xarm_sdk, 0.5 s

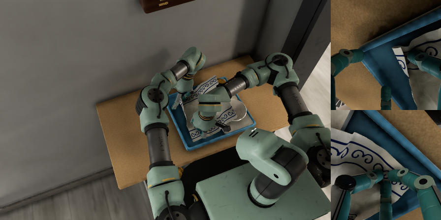R 390 -33 30, 12 0 -99, -17 98 -2, 9, tips 0 -13 147, 10 6 146, -10 6 146. L 571 15 37, 0 33 -94, 0 -94 -33, 73, tips 0 44 146, 39 -22 147, -39 -22 146. Base. Camera -74 246 1006, 53 -15 -84, -35 -94 -5
right.set_servo_cartesian([390.1, -32.5, 30.0, -178.9, 6.6, -169.9])
right.set_gripper_position(52)
right.move_thumb(0.0, -12.8, 146.6)
right.move_index(10.4, 6.1, 146.1)
right.move_middle(-10.5, 6.0, 146.3)
left.set_servo_cartesian([570.9, 15.1, 36.9, -160.6, 0.0, 0.3])
left.set_gripper_position(436)
left.move_thumb(0.0, 44.2, 146.4)
left.move_index(38.6, -22.1, 147.0)
left.move_middle(-38.7, -22.2, 146.5)
base.move(0.0, 0.0, 0.0)

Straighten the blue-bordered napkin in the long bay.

right.set_servo_cartesian([402.2, -33.7, 28.9, -180.0, 0.6, -170.0])
right.set_gripper_position(201)
right.move_thumb(0.0, -28.1, 146.7)
right.move_index(24.5, 14.7, 146.1)
right.move_middle(-24.4, 14.8, 146.4)
left.set_servo_cartesian([569.9, 12.8, 32.5, -160.2, 0.1, 0.1])
left.set_gripper_position(501)
left.move_thumb(0.0, 60.0, 147.0)
left.move_index(39.0, -22.1, 147.0)
left.move_middle(-39.1, -22.2, 146.5)
